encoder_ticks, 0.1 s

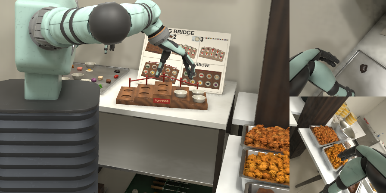R joints 82 84 -67 141 -142 92 -126, 390 -209 284, 0 0 -100, 100 0 0, 81, tips 13 -10 103, 18 89 104, 3 89 105. L joints -11 40 58 95 56 -100 49, 201 733 130, 0 -1 -100, -41 -91 0, 68, tips 13 1 104, 18 -79 106, 3 -79 105. Torso joints 325. Base. Camera 188 -1416 641, 9 94 -33, 100 -8 4
2977,3001,1286,3654,428,3096,615,81,13,-10,103,18,89,104,3,89,105,1927,2501,2708,3126,2683,908,2603,68,13,1,104,18,-79,106,3,-79,105,325,0,0,2048

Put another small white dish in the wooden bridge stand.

2978,3000,1285,3654,427,3097,614,81,13,-10,103,18,89,104,3,89,105,1907,2521,2736,3047,2666,981,2541,67,13,1,104,18,-79,106,3,-79,105,325,0,0,2048
